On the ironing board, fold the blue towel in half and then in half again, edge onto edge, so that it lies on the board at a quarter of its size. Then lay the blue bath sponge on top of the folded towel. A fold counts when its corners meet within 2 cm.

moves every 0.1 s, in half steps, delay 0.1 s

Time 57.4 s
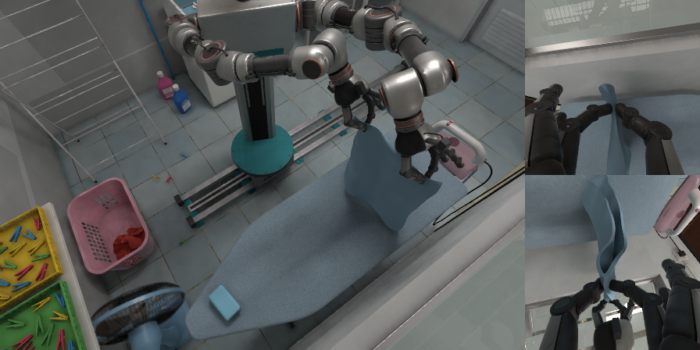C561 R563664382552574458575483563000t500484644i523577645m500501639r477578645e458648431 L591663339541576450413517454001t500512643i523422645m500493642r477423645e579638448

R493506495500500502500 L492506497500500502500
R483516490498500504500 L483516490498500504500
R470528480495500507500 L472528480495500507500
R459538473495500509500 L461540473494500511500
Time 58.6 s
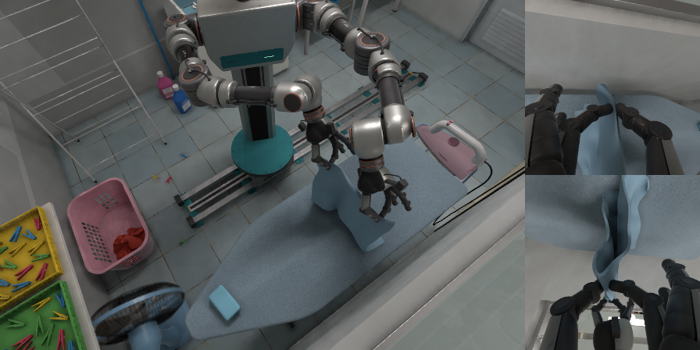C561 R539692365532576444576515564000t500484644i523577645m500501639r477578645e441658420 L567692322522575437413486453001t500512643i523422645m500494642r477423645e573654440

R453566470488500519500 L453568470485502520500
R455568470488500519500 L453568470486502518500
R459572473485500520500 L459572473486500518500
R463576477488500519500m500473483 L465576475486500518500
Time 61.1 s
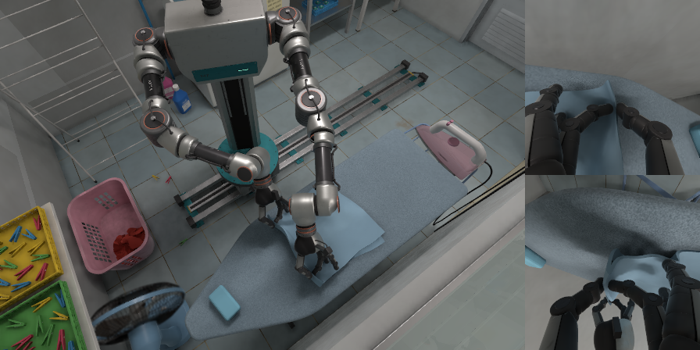C561 R494739336523575438573528562000t500484644i523578645m500501639r477578645e405681399 L523739293512572431415472455001t500512643i523422645m500494641r477423645e529684416

hold
hold
L504498502
hold
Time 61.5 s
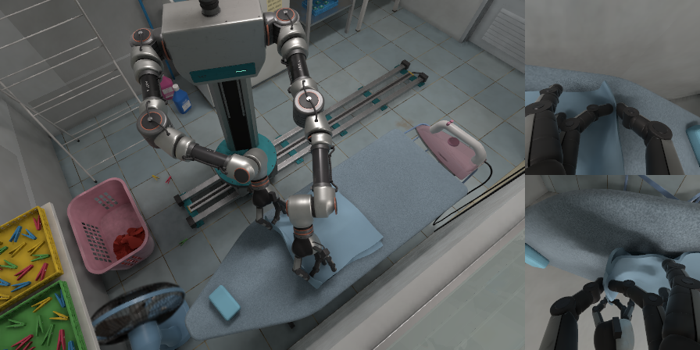C561 R494739336522575438573529562000t500484644i523577645m500501639r477578645e402681397 L523739293512571431415471455001t500512643i523422645m500494641r477423645e526684414

hold
hold
hold
hold
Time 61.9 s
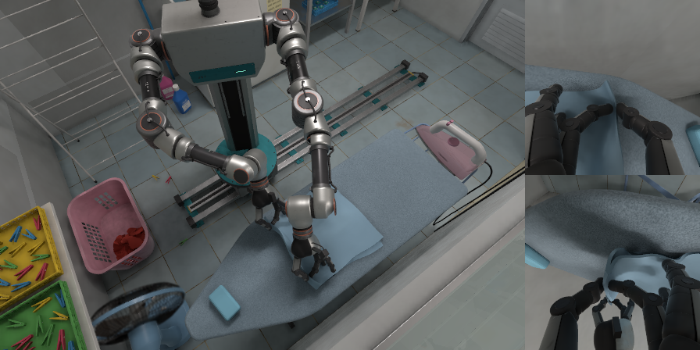C561 R493739335523575438573529562000t500484644i523577645m500501639r477578645e402681397 L522739292512572431415471455001t500512643i523422645m500494641r477423645e525684414

hold
hold
hold
hold
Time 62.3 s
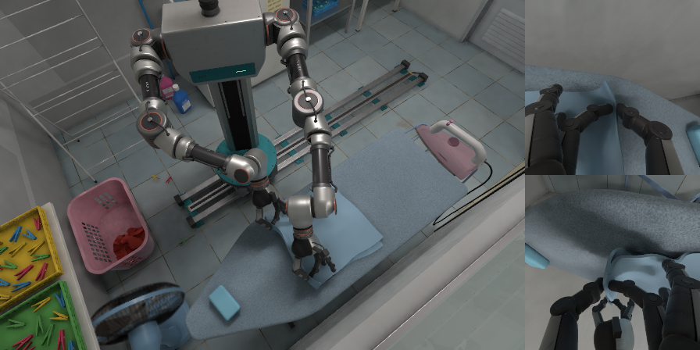C561 R493739335522575438573529562000t500484644i523577645m500501639r477578645e402681397 L522739292512572431415471455001t500512643i523422645m500494641r477423645e525684414

B501499500
B506490500
B512475500
B518462500
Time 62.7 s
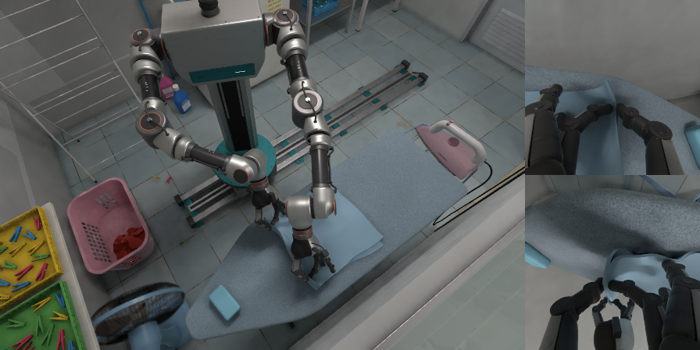C561 R493739335522575438573529562000t500484644i523577645m500501639r477578645e401681396 L522739292512571431415471455001t500512643i523422645m500494641r477423645e524684413

B522456499
B522455499
B519461500
B513474500
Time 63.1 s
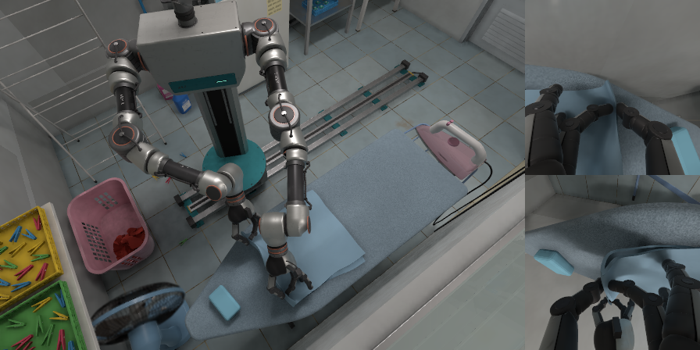C561 R472739321523575438573529562000t500484644i523577645m500501639r477578645e384681385 L501739278512572431415472455001t500512643i523422645m500494641r477423645e507684401

B506489500
hold
hold
hold
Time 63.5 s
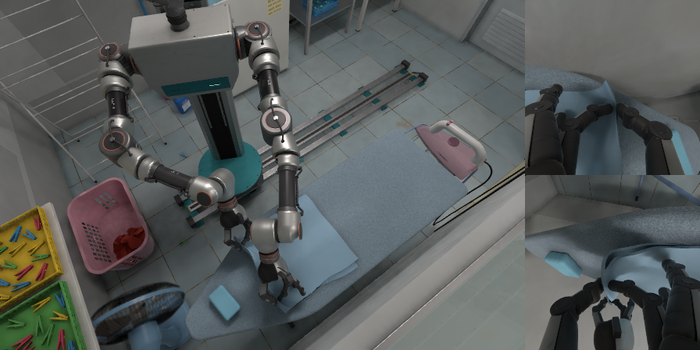C561 R468739318522575438573529562000t500484644i523577645m500501639r477578645e377681380 L497739275512572431415471455001t500512643i523422645m500494641r477423645e500684397

hold
hold
hold
hold
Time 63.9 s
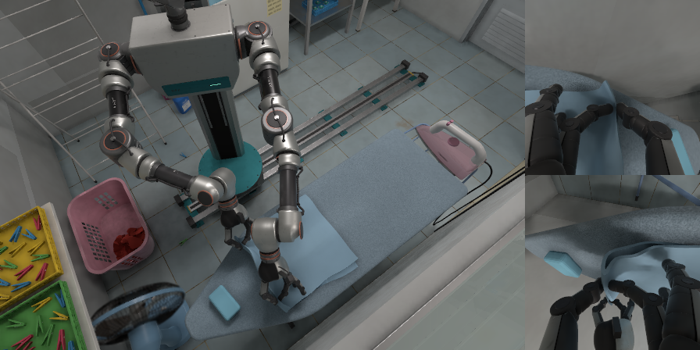C561 R468739318522575438573529562000t500484644i523577645m500501639r477578645e378681381 L497739275512572431415471455001t500512643i523422645m500494641r477423645e501684397

hold
hold
hold
R504490502 L504490502
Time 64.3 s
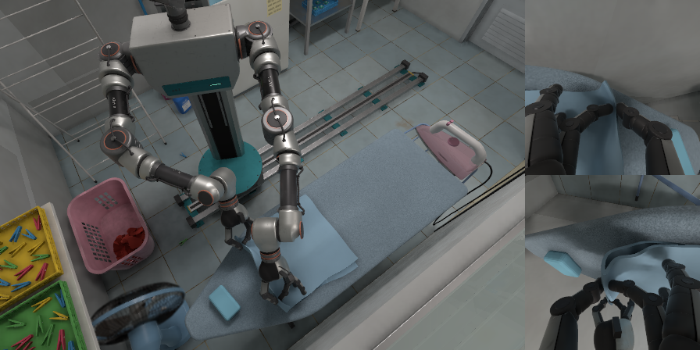C561 R469739319522575438573529562000t500484644i523577645m500501639r477578645e378681381 L497739276512571431415471455001t500512643i523422645m500494641r477423645e500684397

R511476507 L511476507
R519462512 L519460512
R522450515498500502500 L524450515500500502500
R526440515 L526442517
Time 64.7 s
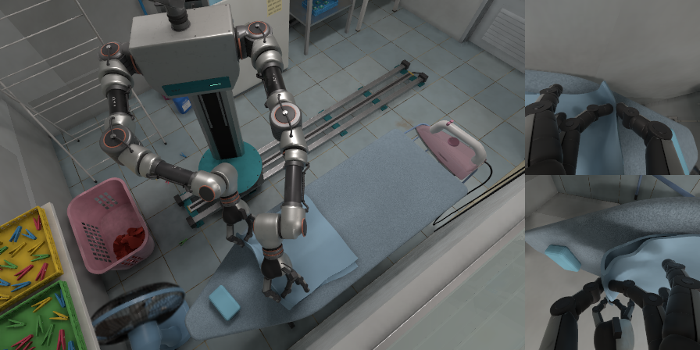C561 R471733320522575438573529562000t500484644i523577645m500501639r477578645e379679381 L500733277512571431415471455001t500512643i523422645m500494641r477423645e507680398

R528438518500500502500 L528438518498500502500
R522446515 L524444515
R519458512 L519458512500502502500
R509476505 L509476505
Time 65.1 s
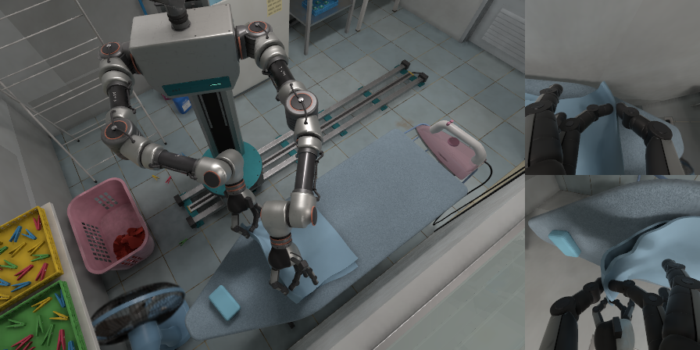C561 R477720324522575438573530562000t500484644i523577645m500501639r477578645e383672382 L506720281511570430416470456001t500512643i523422645m500494641r477423645e519672401

hold
hold
hold
hold
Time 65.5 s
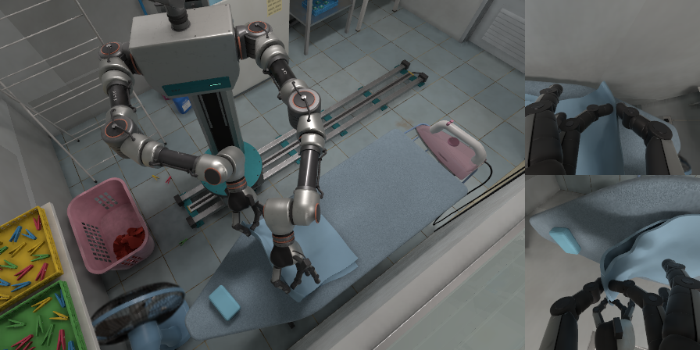C561 R477719324521575438573530561000t500484644i523577645m500501639r477578645e385670382 L506719281511571430415469456001t500512643i523422645m500494641r477423645e521671402

hold
B498504500
B492515500
B486529500
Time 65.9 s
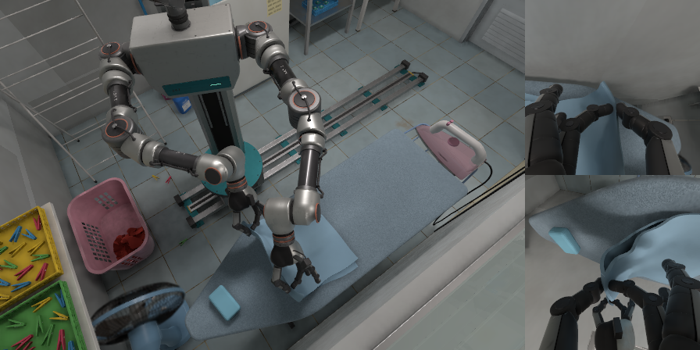C561 R478719325522575438573530562000t500484644i523577645m500501639r477578645e385670383 L507719282511571430415470456001t500512643i523422645m500494641r477423645e522671403

R509496507498500502500 B481539500
B479542500
B482537500
B487525500
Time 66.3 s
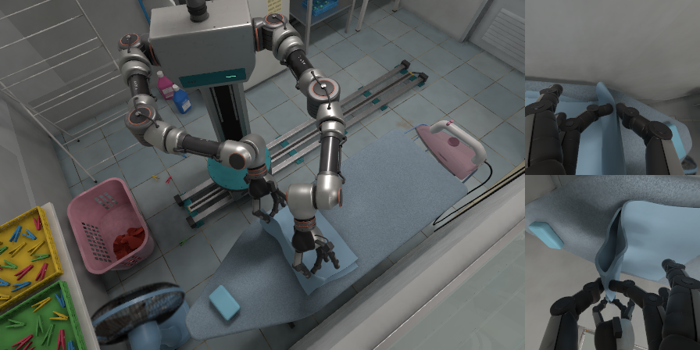C561 R493718335521575437573531561000t500484644i523577645m500501639r477578645e399670392 L522718291511571430416469456001t500512643i523422645m500494641r477423645e536671412

B495510500
hold
hold
hold
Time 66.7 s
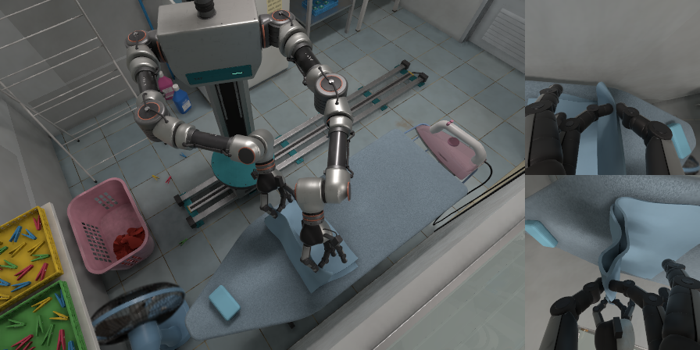C561 R498718338521575437573531561000t500484644i523577645m500501639r477578645e406670396 L527719295510571430415469456001t500512643i523422645m500494641r477423645e542671416

hold
L505498505
hold
hold
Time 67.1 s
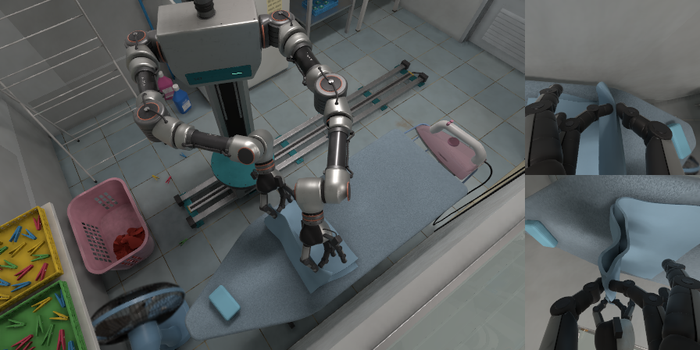C561 R498718338521575437573531561000t500484644i523577645m500501639r477578645e405670396 L527718296510571430416469456001t500512643i523422645m500494642r477423645e542671416

hold
R500500500
hold
hold
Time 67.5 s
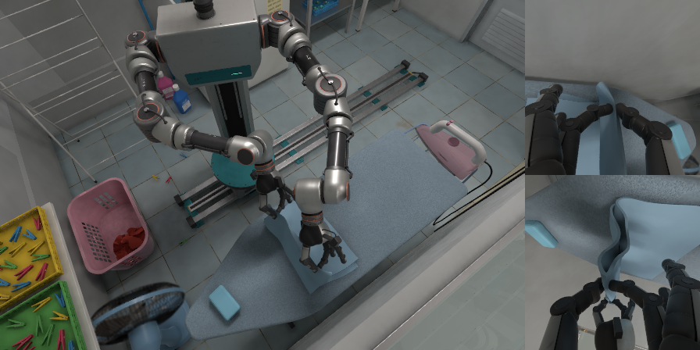C561 R498718338521575437573531561000t500484644i523577645m500501639r477578645e405670396 L527719295511571430415469456001t500512643i523422645m500494642r477423645e542671416

hold
R504516517502500498500 L502510514500500498500
R510532536504498497500 L504520533503500494500
R514544548505496495500 L508528545503500492500
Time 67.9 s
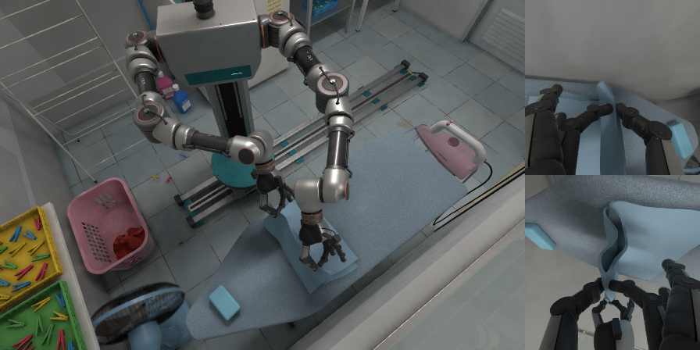C561 R499721341522575438573529562000t500484644i523577645m500501639r477578645e405671396 L527720298512571430415471456001t500512643i523422645m500494642r477423645e544671417

R515554554507496495500 L511536552503498492500
R517560553507498495500 L513544552505498495500
R520564547507498495500 L514550546505500495500
R522558535 L518552533
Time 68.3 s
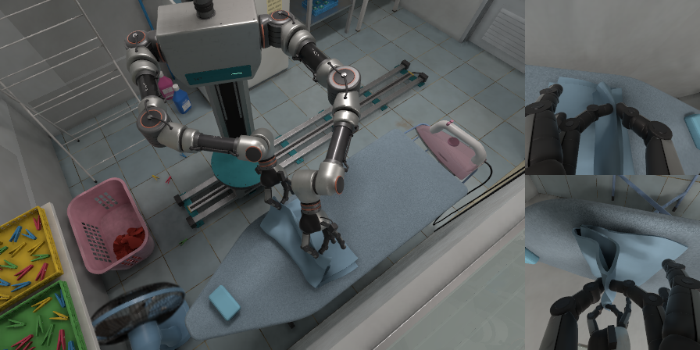C561 R503733352527577442573524565000t500484644i523577645m500501639r477578645e405677396 L530729309516571432414476455001t500512643i523422645m500494642r477423645e553669422

R519550523 L520546521
R515536512 L515534512
R507520505 L507520507
R502514502 L502508502
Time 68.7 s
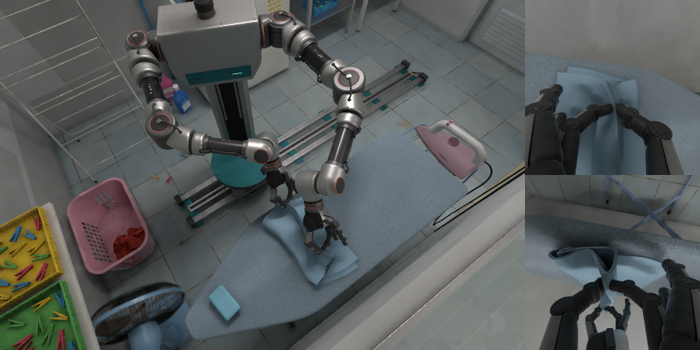C561 R506743357527578443572522565000t500484644i523577645m500501639r477578645e408684398 L534738313517572432414477455001t500512643i523422645m500494642r477423645e558673425

R500514500
R502512498 L500500498
R504508497 L501500496
R505502491 L503500494
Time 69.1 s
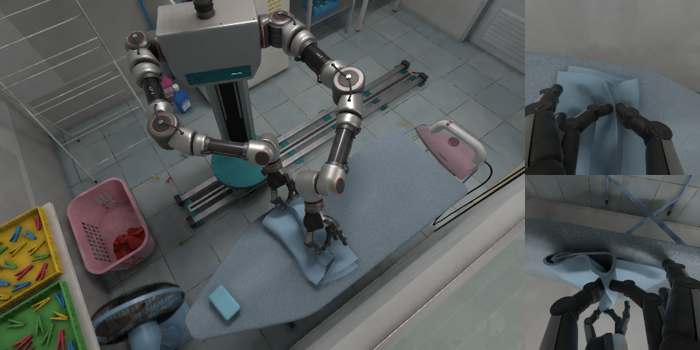C561 R507745357527578443572522565000t500484644i523577645m500501639r477578645e409685398 L534738313517572433414477455001t500512643i523422645m500494642r477423645e558673425

R508500487 L505500493
R510502485t500528485m500475485 L507500491
R510502483t500526486m500477487 L507500489
R510500483t500527486m500476486 L507502489
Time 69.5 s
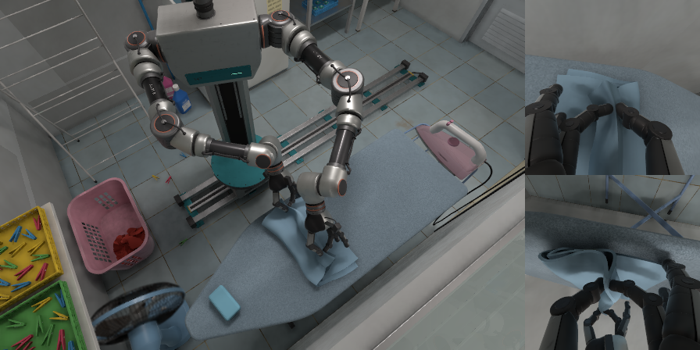C561 R509746354527578443572522565000t500483644i523578645m500501639r477578645e411686399 L535738311516572433414477455001t500512643i523422645m500494642r477423645e557674424

R510500485t500525487i500499500m500479488r500499500 L507502491
R510500487t500520491i500497501m500486494r500497501 L505500493
R507500489t500514494m500493498 L505498493
R505500491i500499501r500499500 L505500495
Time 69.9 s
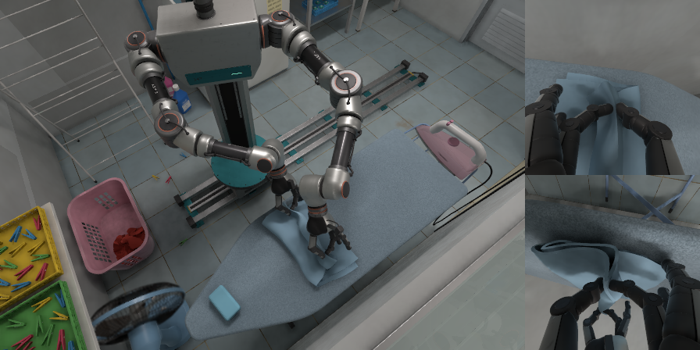C561 R511746351527578443572522565001t500483645i523576645m500502640r477576646e414686401 L536738309517572433414477455001t500512643i523422645m500494642r477423645e556675423

R505500495t500515494m500492498r500501500 L502500496
Ri500501500
Rr500502500
Ri500501499
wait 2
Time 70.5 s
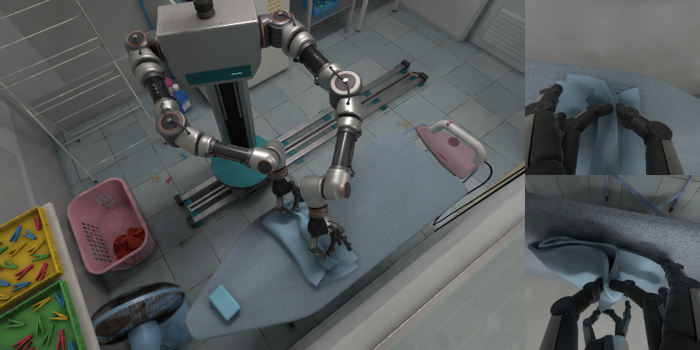C561 R511745350527578443572522565002t500483645i523576646m500502640r477577646e415686401 L537738309516572433414477455001t500512643i523422645m500494642r477423645e555675423

R496490499t500516493m500491497 L498500498
R494480499m500490497 L497502496
R495474491t500517492m500489496 L495504495
R500474482t500518492m500488495 L495504495
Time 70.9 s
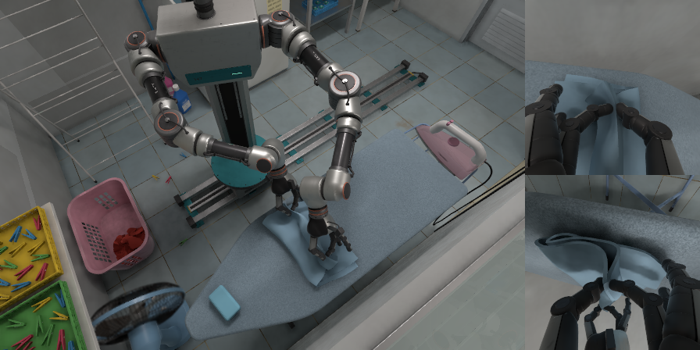C561 R511743349528578443572522565001t500483645i523577645m500502640r477577646e414685401 L536738308516572433414477455001t500512643i523422645m500494642r477423645e555675423

R504488470m500487495 L495506495
R506504467t500519491 L495510495
R507516475t500520491m500486494 L497512496
R506524485m500485493 L498514498
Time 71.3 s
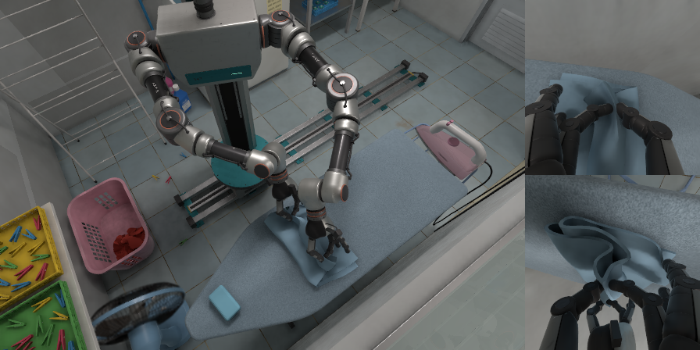C561 R511741344527578443572522565001t500483645i523577645m500502640r477577646e417684401 L535740307517572433414477455001t500512643i523422645m500494642r477423645e553676422

R503522492t500521490m500484493 L500514500
R502518500t500522490m500484492 L500514500
R500512502t500522489m500483491 L500514500
R500510500t500525487m500479488 L500514500
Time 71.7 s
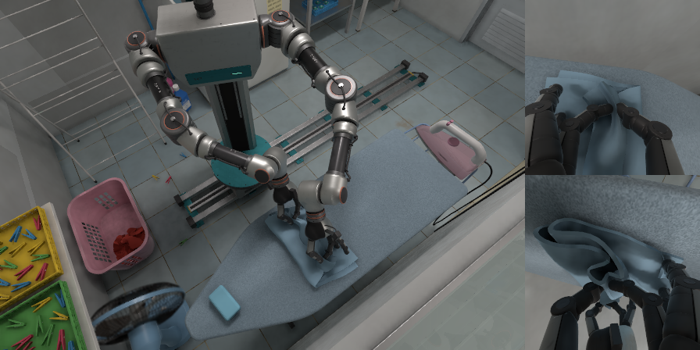C561 R512745342528578443572522565001t500483645i523577645m500501640r477577646e419687403 L535743307517572433414477455001t500512643i523422645m500494642r477422645e552678421

Rt500528485m500476485 L502512498
Rt500531483m500472482 L502510496
Rt500532482m500471481 L505510491
L510510487
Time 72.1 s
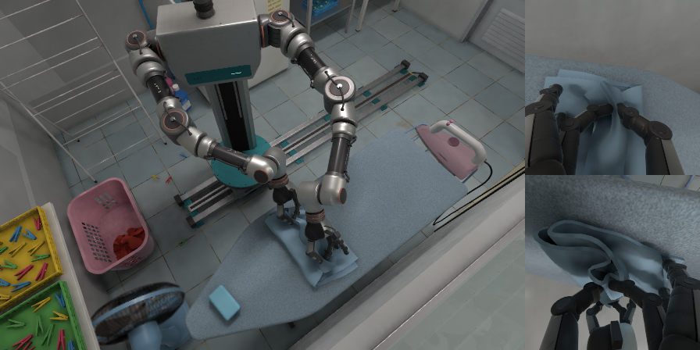C561 R512745342528578444573521565000t500483645i523577645m500501640r477577646e418687403 L535744307517572433414478455001t500512643i523422645m500494642r477422645e551679421

L514510486
L512510483
L512508483
L514508484
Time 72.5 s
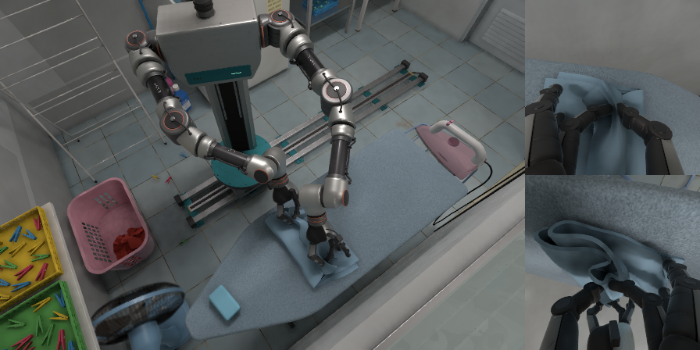C561 R512745342528578443573521565000t500483645i523578645m500501640r477577646e418687403 L536744305517573433414478454001t500512643i523422645m500494642r477421644e549680420

L514508484
L514508484
L514510484
L512510483
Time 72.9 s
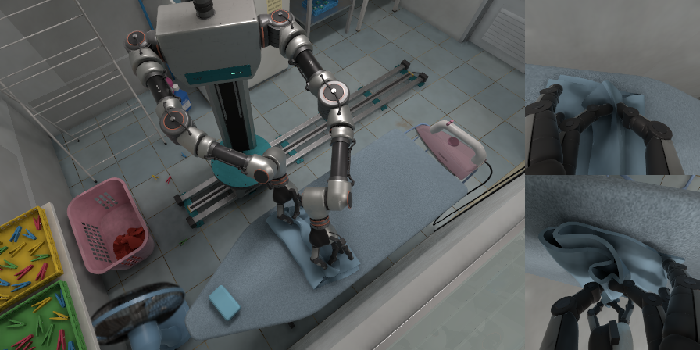C561 R512745342528578444573521565000t500483645i523578645m500501640r477577646e418687403 L538744302517573434414478454001t500512643i523422645m500494642r477421644e547681419

L512510483
L512510483
L512508481
L514506482
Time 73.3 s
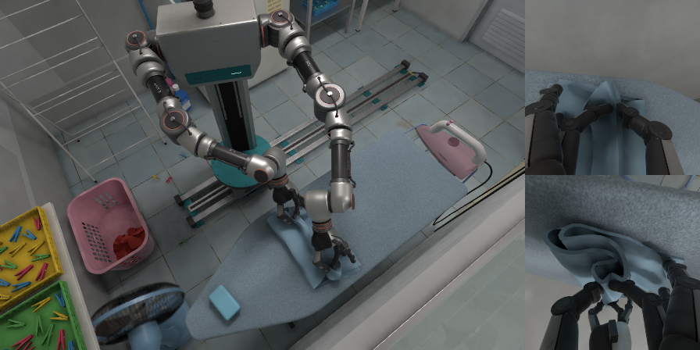C561 R512745342528578443573521565000t500483645i523578645m500501640r477577646e419687403 L540744299518573434414479454001t500512643i523422645m500494642r477420644e544683417

L512500487
L505490495
L500482500
L499478504
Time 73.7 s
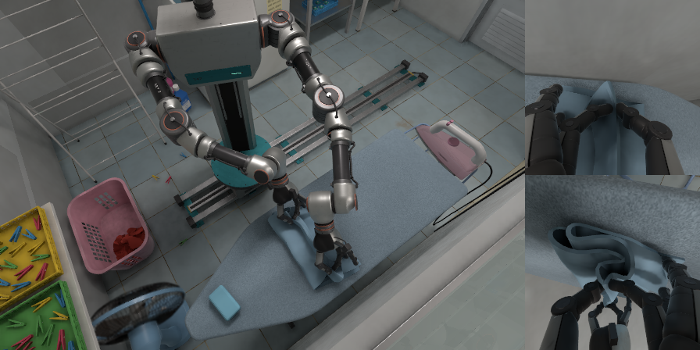C561 R512745342528578444572521566000t500483645i523578645m500501640r477577646e418687403 L541742298517572433414478454001t500512643i523422645m500493642r477421644e542683417

L500486502
hold
L500502498
hold
hold
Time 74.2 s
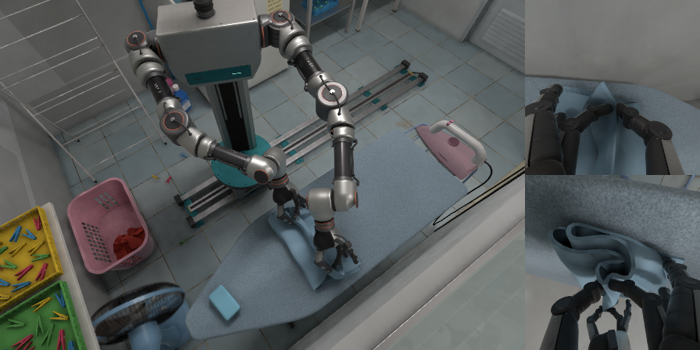C561 R512745342528578444572521566000t500483645i523578645m500501640r477577646e418687403 L540740299517572433414477455001t500512643i523422645m500493642r477422645e545681418

hold
L502502498
L502504498
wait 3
L493500509
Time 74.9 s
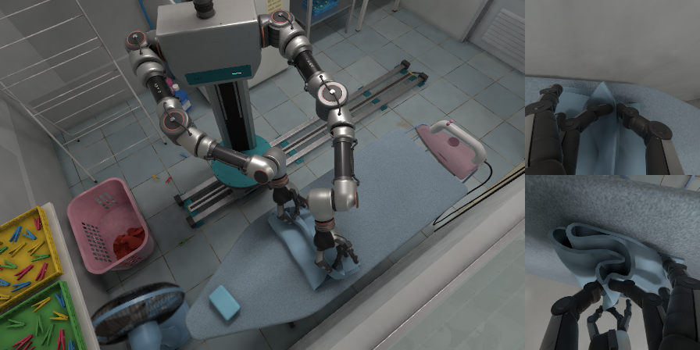C561 R512745342528578444572521566000t500483645i523578645m500501640r477577646e418687403 L541740299517572433414477455001t500512643i523422645m500493642r477422645e545681418

L485498520
L482502528
L480508532
L485516524
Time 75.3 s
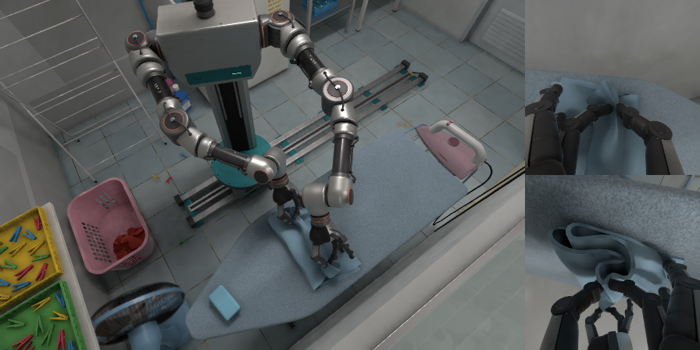C561 R512745342528578444572521566000t500484645i523578645m500501640r477577646e418687403 L537740303517572432414477455001t500512643i523422645m500493642r477422645e549679420

L490518513
L497522506
L500520502
L502516498
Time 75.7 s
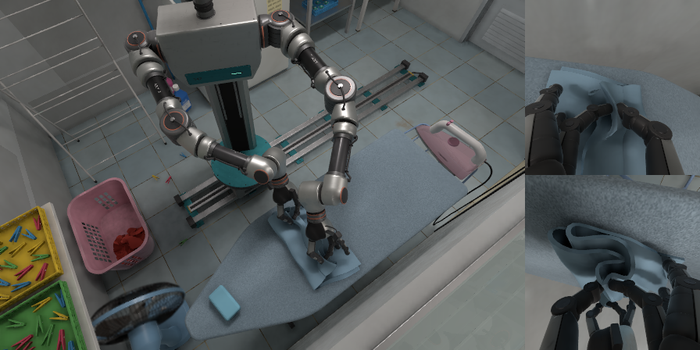C561 R512745342528578444572521566000t500484645i523578645m500501640r477577646e418687403 L535743306517572432414477455001t500512643i523422645m500493642r477422645e552679421

L502514496
L507512491
L510510485
L512510483
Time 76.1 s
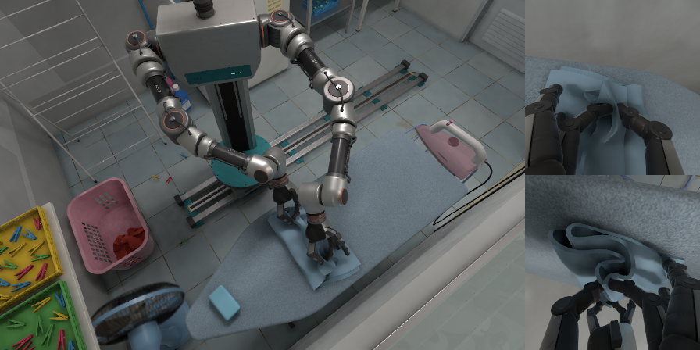C561 R512745342528578443573521565000t500484645i523578645m500501640r477577646e418687403 L536744306517572433414478454001t500512643i523422645m500493642r477422645e551680420

L514510484
L514510482
L514510482
L514508482
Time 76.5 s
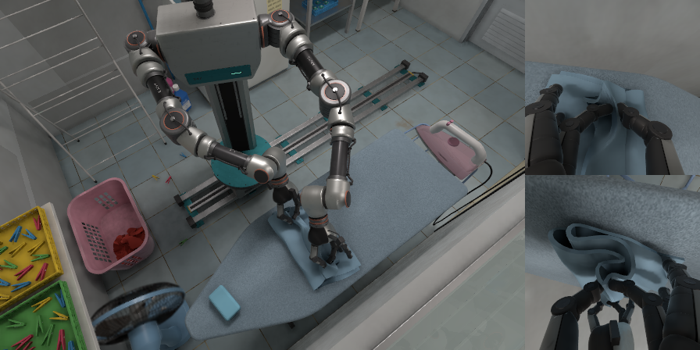C561 R512745342528578443573521565000t500484645i523578645m500501640r477577646e419687403 L538744303518573434414479454001t500512643i523422645m500493642r477421644e548681419

L514510482
L514510482
L512508483
L512498487
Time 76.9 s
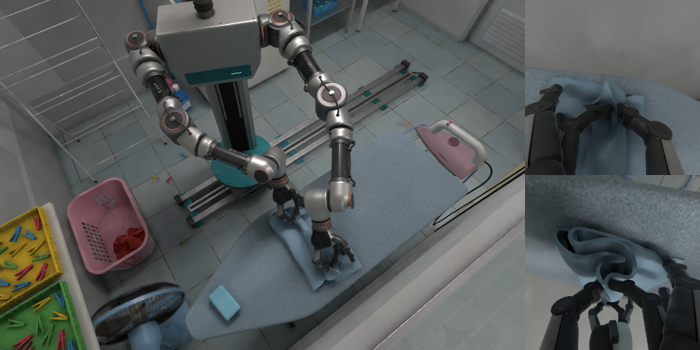C561 R512745342528578443573521565000t500484645i523578645m500501640r477577646e419687403 L539744301518573434414479453001t500512643i523422645m500493642r477420644e545683418

L513486494
L520482503
L526482514
L536490521
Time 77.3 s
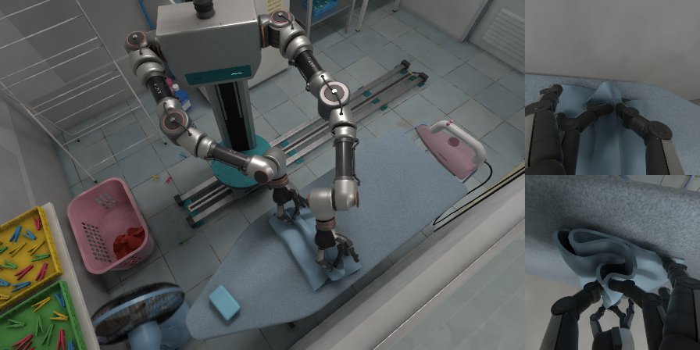C561 R512745342528578444572521566000t500484645i523578644m500501640r477577646e418687403 L543741300517572433414478454001t500512643i523422645m500493642r477422645e547682419

L539500523
L534510519
L523518513
L511522506
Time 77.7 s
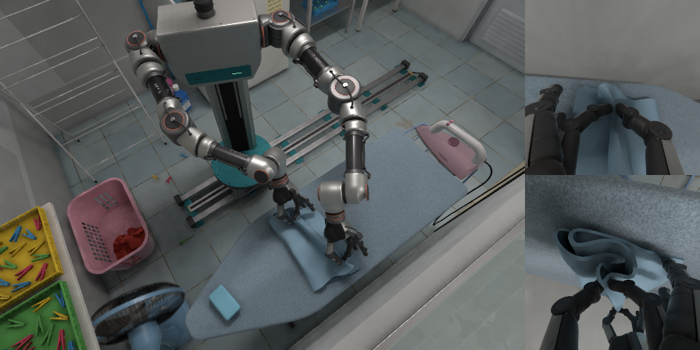C561 R512745342528578444572521566000t500484645i523578645m500501640r477577646e418687403 L549741305517572432414477455001t500512643i523422645m500493642r477422645e555680423

L504522501
L498516498
L495508495
L491504491
